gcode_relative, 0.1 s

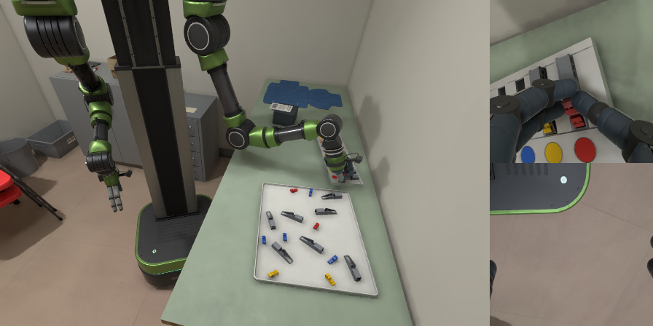R 116 -214 652, 15 3 -99, 98 9 15, 126, tips 0 -75 146, 12 74 147, -12 74 147. L 401 691 863, -7 66 -75, 69 -50 -52, 0, tips 0 8 144, 12 -4 145, -12 -12 147. Base. Camera 1002 104 1476, -76 22 -62, 25 97 3

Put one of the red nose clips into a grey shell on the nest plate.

T2 G91 G1 X-0.9 Y1.3 Z-0.6 A-2.6 B-1.6 C-1.1 S0.5
